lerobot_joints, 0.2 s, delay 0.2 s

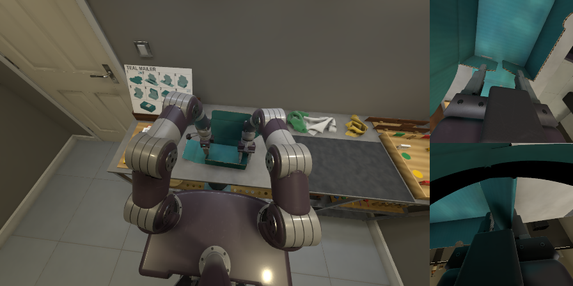R joints -8 63 25 65 3 53 5, 413 -128 41, -44 -1 -90, 2 -100 1, 39. L joints -11 38 41 77 8 23 -85, 457 98 83, 1 -5 -100, -100 -1 -1, 65. Torso joints 787. Base. Head 6 58. Camera 8 6 859, 53 6 -85, 10 -99 0
{"right_j1.pos": -8.1, "right_j2.pos": 62.5, "right_j3.pos": 25.0, "right_j4.pos": 65.1, "right_j5.pos": 3.4, "right_j6.pos": 53.4, "right_j7.pos": 4.5, "right_grip.pos": 42, "left_j1.pos": -11.1, "left_j2.pos": 38.4, "left_j3.pos": 41.0, "left_j4.pos": 76.8, "left_j5.pos": 7.7, "left_j6.pos": 22.6, "left_j7.pos": -85.2, "left_grip.pos": 69, "t1.pos": 787.0, "forward.pos": 0.0, "left.pos": 0.0, "turn_left.pos": 0.0, "pan.pos": 5.9, "tilt.pos": 57.9}

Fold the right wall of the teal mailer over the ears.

{"right_j1.pos": -6.3, "right_j2.pos": 62.9, "right_j3.pos": 25.1, "right_j4.pos": 64.9, "right_j5.pos": 2.7, "right_j6.pos": 53.3, "right_j7.pos": 3.3, "right_grip.pos": 22, "left_j1.pos": -11.1, "left_j2.pos": 40.5, "left_j3.pos": 40.7, "left_j4.pos": 75.3, "left_j5.pos": 7.5, "left_j6.pos": 23.0, "left_j7.pos": -84.9, "left_grip.pos": 71, "t1.pos": 786.0, "forward.pos": 0.0, "left.pos": 0.1, "turn_left.pos": 0.0, "pan.pos": 5.9, "tilt.pos": 57.9}
